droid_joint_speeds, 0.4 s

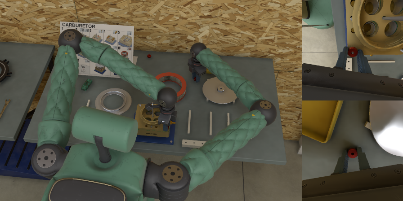R joints 88 42 -90 88 88 -89 -88, 883 -248 14, 0 0 -100, -72 -69 0, 24. L joints 111 11 -99 125 -75 75 13, 446 -159 115, 0 0 -100, 99 -14 0, 24. Torso joints 531. Base. Camera -575 -334 1512, 63 15 -76, 21 -98 -2

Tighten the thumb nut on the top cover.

[0.00, 0.00, 0.00, 0.00, 0.00, 0.00, 0.00, 1.00, -0.04, 0.01, 0.03, 0.01, -0.03, 0.02, -0.50, 1.00, 0.002, 0.000, 0.000, 0.000]
